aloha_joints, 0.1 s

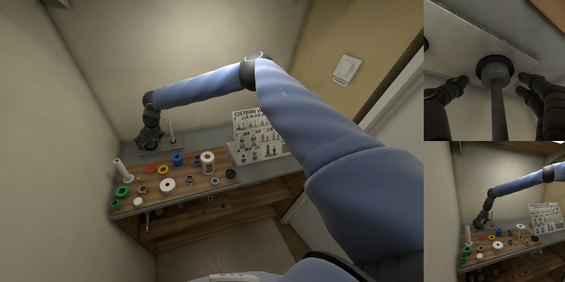R joints 92 7 -111 83 -47 -12 45, 885 216 867, 35 29 -89, -51 85 8, 92, tips 0 -60 177, 15 54 178, -15 53 178. Torso joints 728. Camera 139 -18 1547, 70 -14 -70, -19 -98 0
[1.610, 0.119, -1.945, 1.449, -0.829, -0.206, 0.790, 0.60, 0.000, -0.060, 0.177, 0.015, 0.054, 0.178, -0.015, 0.053, 0.178, 0.728]

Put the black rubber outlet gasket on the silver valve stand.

[1.642, 0.131, -1.914, 1.476, -0.868, -0.198, 0.823, 0.58, 0.000, -0.057, 0.177, 0.015, 0.054, 0.178, -0.015, 0.053, 0.178, 0.731]
